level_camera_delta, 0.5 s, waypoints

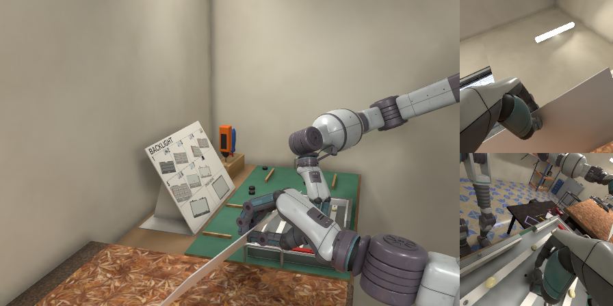R 267 576 1215, -1 99 12, 8 12 -99, 0, tips 24 44 133, 27 71 136, 9 55 80. L 37 348 697, -73 50 47, 42 87 -27, 0, tips 22 -46 152, 29 -62 153, 7 -64 153. Base. Camera 599, 0 28 96, 100 1 0

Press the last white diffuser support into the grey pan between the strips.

R500502500500500500500t500503498i500497499m500500500 L501499500500500500500t505474489i500520490m500508496 B500500500
